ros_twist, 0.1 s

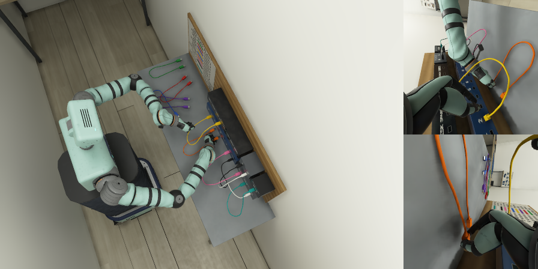R 642 -107 878, 70 7 -71, -9 100 1, 2, tips 13 28 104, 13 49 106, 6 37 54. L 530 -21 1027, 66 25 -71, -36 93 0, 0, tips 13 -32 105, 14 -47 106, 5 -37 62. Base. Camera 286 -609 2576, 16 31 -94, 91 -42 2

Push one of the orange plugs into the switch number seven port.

right_twist: {linear: {x: -0.096, y: -0.107, z: 0.109}, angular: {x: 0.02, y: -0.03, z: -0.15}}
right_gripper: {position: 0.000}
right_thumb: {thumb_x: 0.001, thumb_y: 0.029, thumb_z: -0.015}
right_index: {index_x: 0.006, index_y: -0.025, index_z: -0.020}
right_middle: {middle_x: 0.000, middle_y: 0.010, middle_z: -0.007}
left_twist: {linear: {x: -0.004, y: -0.004, z: 0.002}, angular: {x: 0.00, y: 0.00, z: 0.00}}
left_gripper: {position: 0.000}
left_thumb: {thumb_x: 0.000, thumb_y: 0.000, thumb_z: 0.000}
left_index: {index_x: 0.000, index_y: 0.000, index_z: 0.000}
left_middle: {middle_x: 0.000, middle_y: 0.000, middle_z: 0.000}
cmd_vel: {linear: {x: 0.000, y: 0.000}, angular: {z: 0.00}}
